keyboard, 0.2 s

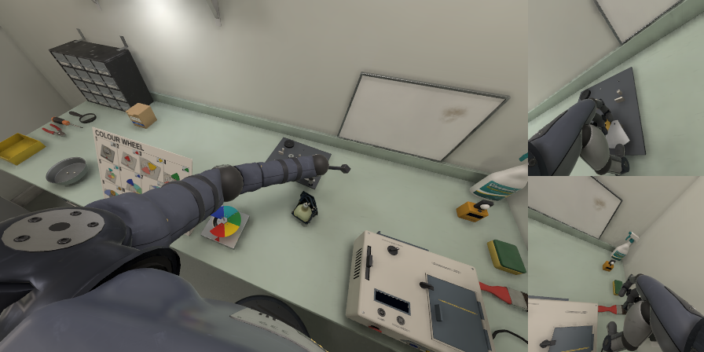R 522 397 99, 0 100 0, 75 0 66, 31, tips 16 15 107, 16 79 108, 7 44 74, -10 40 66, -21 39 59. L 199 673 519, 0 100 0, -11 0 -99, 28, tips 17 -18 107, 16 -76 108, 6 -44 66, -10 -41 59, -22 -41 54. Head 26 52. Camera 703, 0 79 62, 100 0 0

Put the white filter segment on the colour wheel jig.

L> r6 x15 thumb 0 -1 0
